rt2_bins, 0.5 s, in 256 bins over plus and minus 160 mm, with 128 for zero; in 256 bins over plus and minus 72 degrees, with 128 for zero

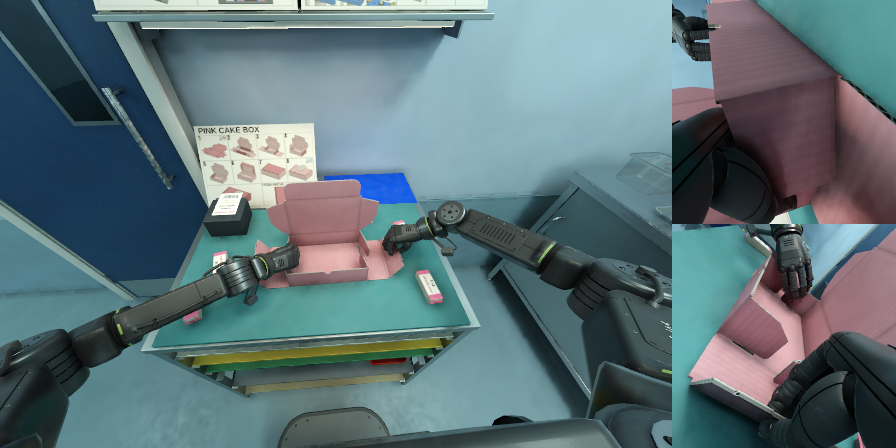R 517 -204 909, 5 22 -97, 19 95 23, 0, tips 13 25 104, 17 34 101, 3 39 104, -11 41 103, -23 43 92. L 540 99 900, 78 6 -62, -8 100 0, 0, tips 6 -32 103, 17 -39 103, 4 -42 105, -11 -44 102, -23 -42 91. Base. Head -5 46. Camera 128 -6 1452, 69 -6 -72, -9 -100 0

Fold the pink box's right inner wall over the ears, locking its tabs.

0 130 133 139 118 130 129 255 128 131 125 127 125 126 129 126 127 129 124 126 128 128 128 128 128 128 128 128 128 255 128 128 128 128 128 128 128 128 128 128 128 128 128 128 128 128 128 128 128 128
